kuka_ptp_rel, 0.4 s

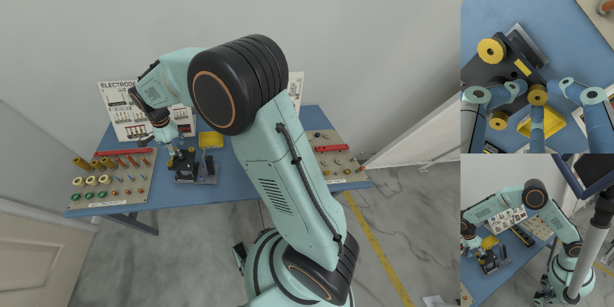R joints -26 29 85 -4 59 33, 492 236 1009, 0 0 -100, 99 -10 0, 29, tips 0 -23 146, 19 11 147, -20 12 146. Torso joints 280. Base. Head -24 54. Camera 39 180 1520, 53 -24 -81, -41 -91 0

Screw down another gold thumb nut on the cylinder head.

GRIP(7.3)
SET_thumb({thumb_x 0.0, thumb_y 5.0, thumb_z 0.0})
SET_index({index_x -1.3, index_y -0.1, index_z -0.7})
SET_middle({middle_x 4.4, middle_y -2.3, middle_z 0.1})
